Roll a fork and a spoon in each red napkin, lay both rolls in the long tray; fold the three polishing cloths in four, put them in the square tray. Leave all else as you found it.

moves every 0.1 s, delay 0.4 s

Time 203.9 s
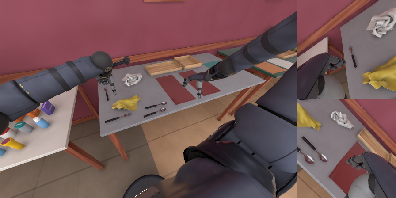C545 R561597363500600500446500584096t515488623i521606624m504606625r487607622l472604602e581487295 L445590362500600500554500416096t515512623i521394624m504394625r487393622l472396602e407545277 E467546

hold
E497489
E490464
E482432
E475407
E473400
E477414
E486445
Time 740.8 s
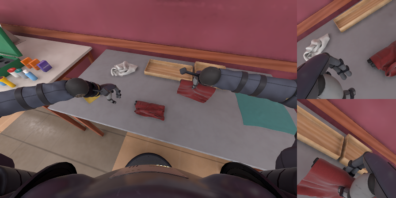C554 R566611356506599513541486590013t515529624i524557625m506558626r490543556l478542551e622556283 L451618335517598494468500405025t515473624i523433625m506433625r490460566l479461560e366557274 E500554

B502500506
B503500508
B504500511
B504500513
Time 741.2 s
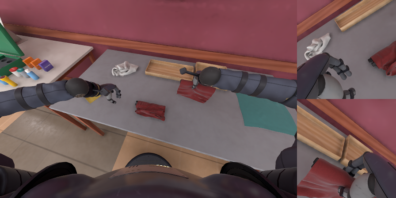C554 R566610356506599513541486590013t515529624i524557625m506558626r490543556l478542551e622556284 L451618335517598494468500405025t515473624i523433625m506433625r490460566l479461560e366557274 E500554

B505500514
B506500515
B506500516
B506500517
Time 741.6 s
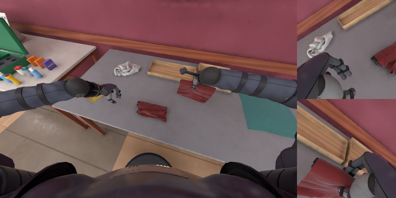C554 R566610356506599513541486590013t515529624i524557625m506558626r490543556l478542551e622556283 L451618335517598494468500405025t515473624i523433625m506433625r490460566l479461560e366557274 E500554

B506500516
B505500516
B505500515
B505500514
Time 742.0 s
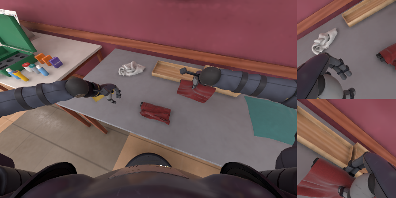C554 R566611356506599513541486590013t515529624i524557625m506558626r490543556l478542551e622556283 L451618335517598494468500405025t515473624i523433625m506433625r490460566l479461560e366557274 E500554

B505500513
B504500511
B503500508
B502500506
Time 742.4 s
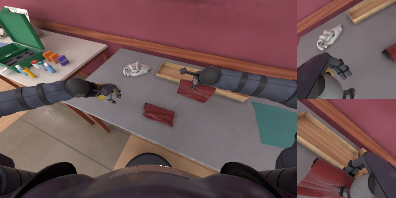C554 R566610356506599513541486590013t515529624i524557625m506558626r490543556l478542551e622556283 L451618335517598494468500405025t515473624i523433625m506433625r490460566l479461560e366557274 E500554

B501500504
hold
B501500503
B503500507
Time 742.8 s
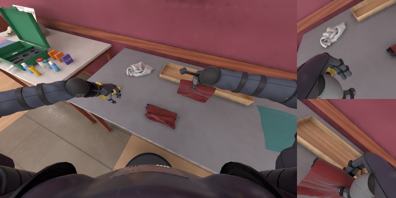C554 R566610356506599513541486590013t515529624i524557625m506558626r490543556l478542551e622556283 L451618335517598494468500405025t515473624i523433625m506433625r490460566l479461560e366557274 E500554

B504500511
B505500513
B505500514
B504500513
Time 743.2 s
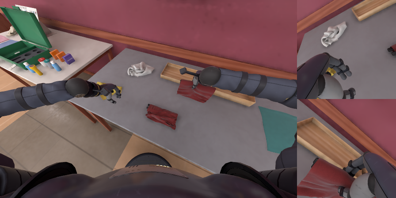C554 R566610356506599513541486590013t515529624i524557625m506558626r490543556l478542551e622556284 L451618335517598494468500405025t515473624i523433625m506433625r490460566l479461560e366557274 E500554

B503500509
B502500505
hold
hold
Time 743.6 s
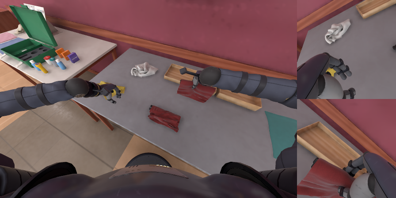C554 R566611356506599513541486590013t515529624i524557625m506558626r490543556l478542551e622556283 L451618335517598494468500405025t515473624i523433625m506433625r490460566l479461560e366557274 E500554

hold
hold
hold
hold
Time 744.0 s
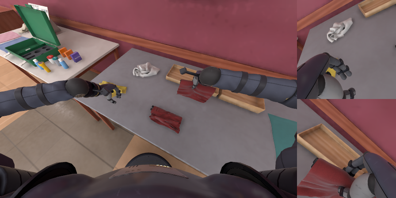C554 R566610356506599513541486590013t515529624i524557625m506558626r490543556l478542551e622556284 L451618335517598494468500405025t515473624i523433625m506433625r490460566l479461560e366557274 E500554

hold
hold
hold
hold
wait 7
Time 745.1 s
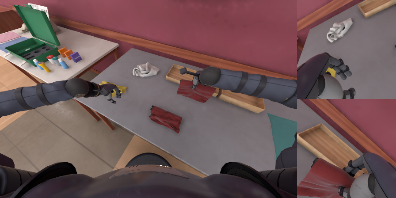C554 R566610356506599513541486590013t515529624i524557625m506558626r490543556l478542551e622556284 L451618335517598494468500405025t515473624i523433625m506433625r490460566l479461560e366557274 E500554

hold
hold
hold
hold
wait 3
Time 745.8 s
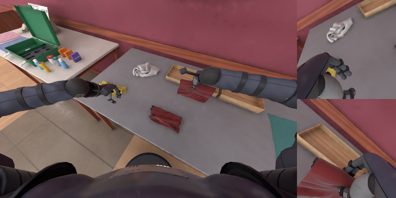C554 R566610356506599513541486590013t515529624i524557625m506558626r490543556l478542551e622556284 L451618335517598494468500405025t515473624i523433625m506433625r490460566l479461560e366557274 E500554

hold
hold
hold
hold
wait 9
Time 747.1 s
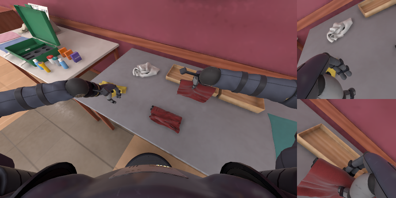C554 R566610356506599513541486590013t515529624i524557625m506558626r490543556l478542551e622556284 L451618335517598494468500405025t515473624i523433625m506433625r490460566l479461560e366557274 E500554

hold
hold
hold
hold
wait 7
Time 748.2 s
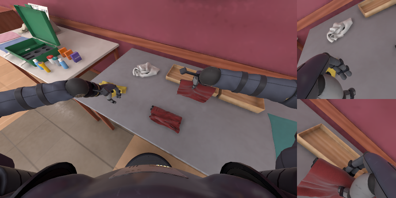C554 R566610356506599513541486590013t515529624i524557625m506558626r490543556l478542551e622556284 L451618335517598494468500405025t515473624i523433625m506433625r490460566l479461560e366557274 E500554

hold
R503499506501500500500
R507499513502501499500
R510499519503501498500
R511498523503501498500
R512498525503502499500
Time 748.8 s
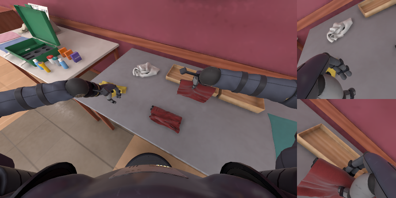C554 R566610356506599513541486590013t515529624i524557625m506558626r490543556l478542551e622556284 L451618335517598494468500405025t515473624i523433625m506433625r490460566l479461560e366557274 E500554

R513498525504502499500
R513498524504501498500
R512498524504501498500e495497507
R513498525504502498500
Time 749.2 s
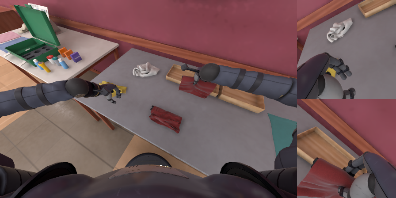C554 R571610365508598517542481589013t515529624i524557625m506558626r490543556l478542551e621556285 L451618335517598494468500405025t515473624i523433625m506433625r490460566l479461560e366557274 E500554

R513498525504502498500
R512499524504501499500
R513500524503501499500
R513501524503501498500
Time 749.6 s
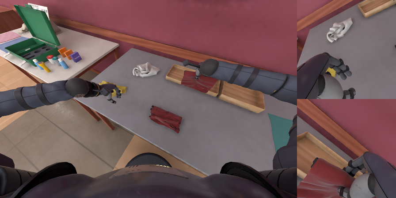C554 R577609377511597522544476587013t515529624i524557625m506558626r490543556l478542551e619556288 L451617335517598494468500405025t515473624i523433625m506433625r490460566l479461560e366557274 E500554

R512502524504501498500
R512502524504502498500
R513501525503502498500
R512501524503501499500e490500510
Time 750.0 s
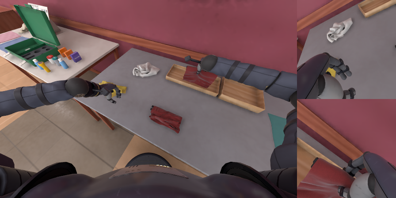C554 R583609388514596526545471585013t515529624i524557625m506558626r490543556l478542551e616557291 L451617335517598494468500405025t515473624i523433625m506433625r490460566l479461560e366557274 E500554

R513501524504501499500e489501511
R513501524504501498500e488503511
R512503524503501498500
R512506523503501498500
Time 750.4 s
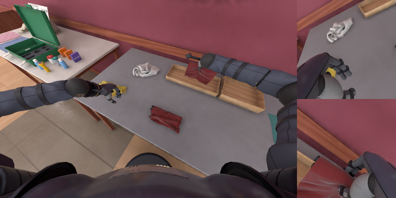C554 R589610399517594529546466582011t515530624i524555625m506557625r490543556l478542551e612559296 L451617335516598494468500405025t515473624i523433625m506433625r490460566l479461560e366557274 E500554

R512509522503501498500
R511514519503501499500
R509518516503500499500
R506515511503500499500
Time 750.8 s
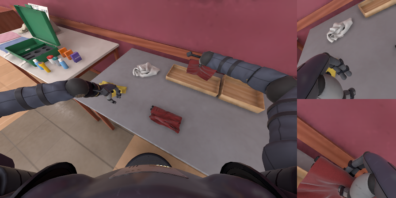C554 R595612410520592533546461580011t515530624i524555625m506557625r490543556l478542551e607560301 L451618335516598494468500405025t515473624i523433625m506433625r490460566l479461560e366557274 E500554

R503510506
R501504503
hold
hold
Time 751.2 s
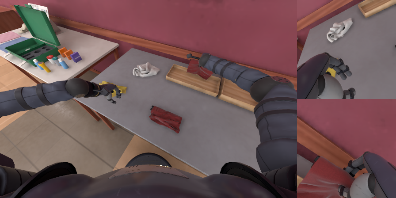C554 R599618418522590537546457578011t515530624i524555625m506557625r490543556l478542551e599565305 L451618335516598494468500405025t515473624i523433625m506433625r490460566l479461560e366557274 E500554

hold
hold
hold
hold
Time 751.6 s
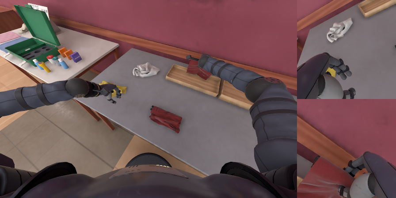C554 R600620420522590538546456577011t515530624i524555625m506557625r490543556l478542551e597567306 L451618335517598494468500405025t515473624i523433625m506433625r490460566l479461560e366557274 E500554

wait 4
R500503499
R499507497499500500500
R498510496
R497511495499500501500
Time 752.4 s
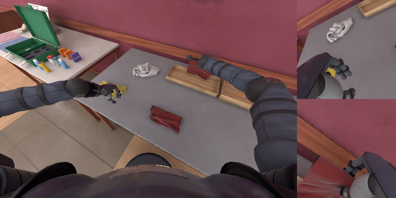C554 R600620420522590538546456577011t515530624i524555625m506557625r490543556l478542551e597567306 L451618335517598494468500405025t515473624i523433625m506433625r490460566l479461560e366557274 E500554

R496511493499500501500e502501499
R496510492499500501500
R495508491498500501500
R494508490
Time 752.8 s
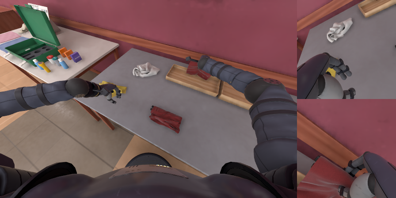C554 R599623419522590537546457578011t515530624i524555625m506557625r490543556l478542551e597568306 L451618335517598494468500405025t515473624i523433625m506433625r490460566l479461560e366557274 E500554

R494507489498500501500
R495507489498500501500
R495505489498500501500
R494505489497500502500
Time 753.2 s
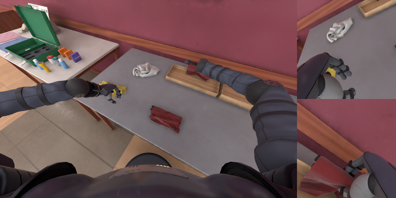C554 R597628415521591535547459579011t515530624i524555625m506557625r490543556l478542551e598569305 L451618335517598494468500405025t515473624i523433625m506433625r490460566l479461560e366557274 E500554

R494505489497500502500
R494505489497500501500
R494505488497500501500
R494505488497500502500
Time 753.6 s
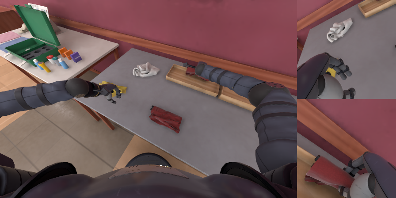C554 R595631410519593533547462580011t515530624i524555625m506557625r490543556l478542551e601570303 L451618335517598494468500405025t515473624i523433625m506433625r490460566l479461560e366557274 E500554

R494505489497500502500
R494505489497500502500
R493505489497500502500e504497497
R494505489498500502500e504496498
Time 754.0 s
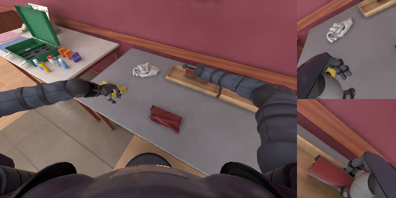C554 R592633405517594528548467581011t515530624i524555625m506557625r490543556l478542551e603570301 L451618335517598494468500405025t515473624i523433625m506433625r490460566l479461560e366557274 E500554

R496504492498500501500e502499499
R498502495
R498501497
hold
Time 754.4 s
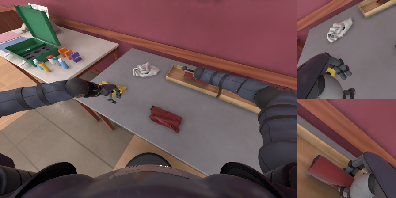C554 R589636400514596524549472582011t515530624i524555625m506557625r490543556l478542551e605570300 L451618335517598494468500405025t515473624i523433625m506433625r490460566l479461560e366557274 E500554

hold
R500499500
hold
hold
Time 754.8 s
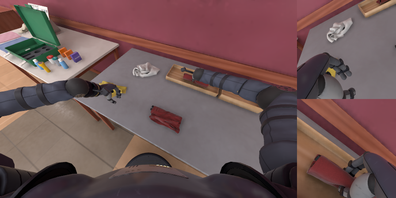C554 R588637398514596523549474583011t515530624i524555625m506557625r490543556l478542551e606570299 L451618335517598494468500405025t515473624i523433625m506433625r490460566l479461560e366557274 E500554

hold
R499499501
hold
R500499500
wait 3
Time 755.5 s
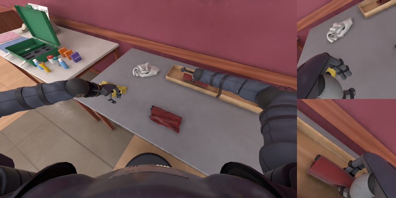C554 R587637398514596522549474583011t515530624i524555625m506557625r490543556l478542551e606570299 L451618335517598494468500405025t515473624i523433625m506433625r490460566l479461560e366557274 E500554

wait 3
R500496500499500501500
R500492500
R500488500
R500487500499500501500
R499486500498500501500
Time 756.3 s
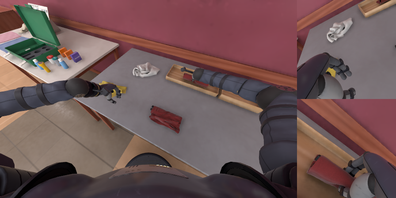C554 R588637398513597522549474583011t515530624i524555625m506557625r490543556l478542551e606570299 L451618335517598494468500405025t515473624i523433625m506433625r490460566l479461560e366557274 E500554

R500486500498500501500
R501486501
R501485501498500501500
R501486502
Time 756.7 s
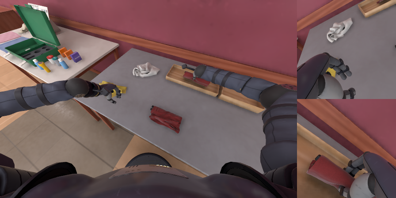C554 R588632398512597521550476583011t515530624i524555625m506557625r490543556l478542551e607568299 L451618335517598494468500405025t515473624i523433625m506433625r490460566l479461560e366557274 E500554

R502486503498500501500
R502486503498500501500
R501487502498500501500
R501490501e499492503
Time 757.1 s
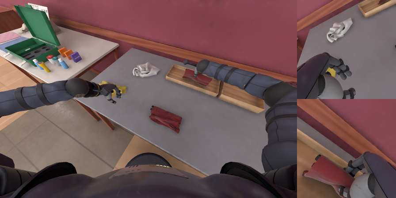C554 R588626398511598518550479584011t515530624i524555625m506557625r490543556l478542551e608565299 L451618335517598494468500405025t515473624i523433625m506433625r490460566l479461560e366557274 E500554

R500492501
R500496501
hold
hold
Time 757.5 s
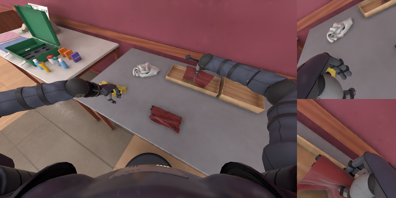C554 R588621399509598515550482585011t515530624i524555625m506557625r490543556l478542551e608562299 L451618335517598494468500405025t515473624i523433625m506433625r490460566l479461560e366557274 E500554

hold
R501501502
R503503505
R504505507
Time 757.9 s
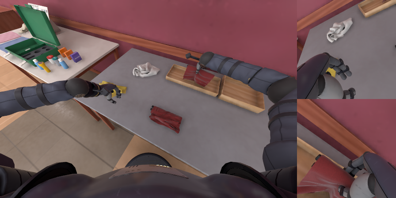C554 R589619400509598515550482585011t515530624i524555625m506557625r490543556l478542551e607560300 L451618335517598494468500405025t515473624i523433625m506433625r490460566l479461560e366557274 E500554

R505506509
R505507509
R504508508
R504509507
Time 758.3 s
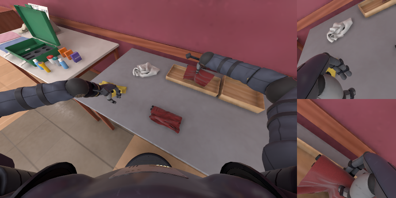C554 R590620401509598515550482585011t515530624i524555625m506557625r490543556l478542551e607561300 L451618335517598494468500405025t515473624i523433625m506433625r490460566l479461560e366557274 E500554

R504509506
R504510506
R503510506
R502508504
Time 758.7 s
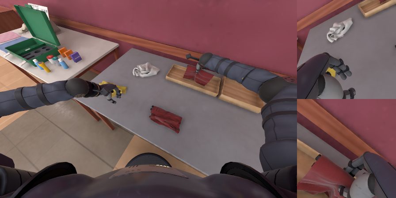C554 R592624405509598515550482585011t515530624i524555625m506557625r490543556l478542551e604563302 L451618335517598494468500405025t515473624i523433625m506433625r490460566l479461560e366557274 E500554

R501504502
R500502501
hold
hold
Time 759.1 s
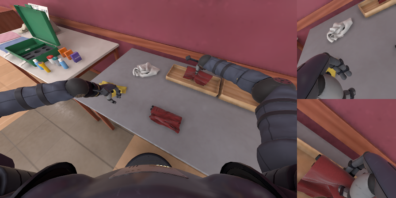C554 R593628408509598515550482585011t515530624i524555625m506557625r490543556l478542551e601565304 L451618335517598494468500405025t515473624i523433625m506433625r490460566l479461560e366557274 E500554

hold
hold
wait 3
R499501498
R498502496
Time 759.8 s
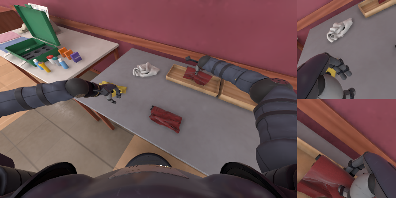C554 R593629408509598515550482585011t515530624i524555625m506557625r490543556l478542551e600566305 L451618335517598494468500405025t515473624i523433625m506433625r490460566l479461560e366557274 E500554

R497504494
R497505494
R497506493
R496505493
R496505493
R496506493
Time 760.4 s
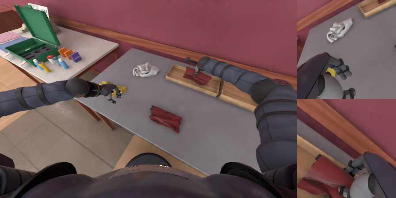C554 R592630407509598515550482585011t515530624i524555625m506557625r490543556l478542551e601567304 L451618335517598494468500405025t515473624i523433625m506433625r490460566l479461560e366557274 E500554

R496506493
R497506493
R497506493499500501500
R497506494e502500498
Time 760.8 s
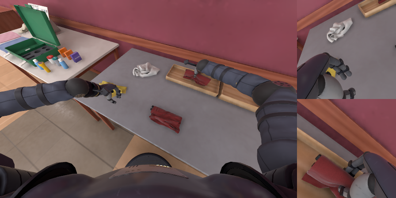C554 R591633404509598515550482585011t515530624i524555625m506557625r490543556l478542551e602568303 L451618335517598494468500405025t515473624i523433625m506433625r490460566l479461560e366557274 E500554

R496506494e501499500
R496506494499500500500
R497507495498500501500
R498507495
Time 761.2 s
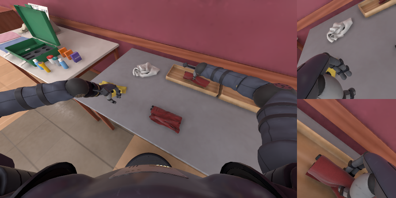C554 R589636401509599515550483585011t515530624i524555625m506557625r490543556l478542551e604569301 L451618335517598494468500405025t515473624i523433625m506433625r490460566l479461560e366557274 E500554

R498506496499500501500
R499505498
R499504499
hold
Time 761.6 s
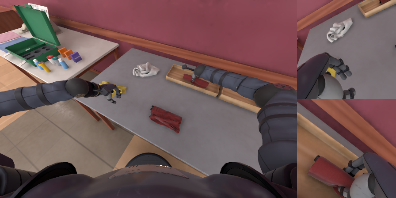C554 R588639398508599513551484585011t515530624i524555625m506557625r490543556l478542551e604569301 L451618335517598494468500405025t515473624i523433625m506433625r490460566l479461560e366557274 E500554

hold
hold
hold
R500503499499500500500
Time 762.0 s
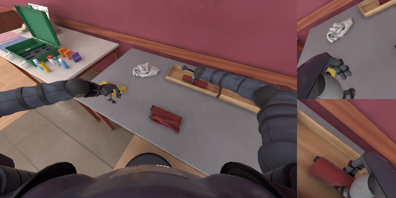C554 R587640398507599513551485585011t515531624i524555625m506557626r490543556l478542551e604570301 L451618335517598494468500405025t515473624i523433625m506433625r490460566l479461560e366557274 E500554

hold
hold
R501503501t501507498i499500500m500499498r500499501l501499501
R502502502t500494500i501514501m500512500r500500504l501498504
R502501502t500482501i501519501m500522500r500497507l500499505
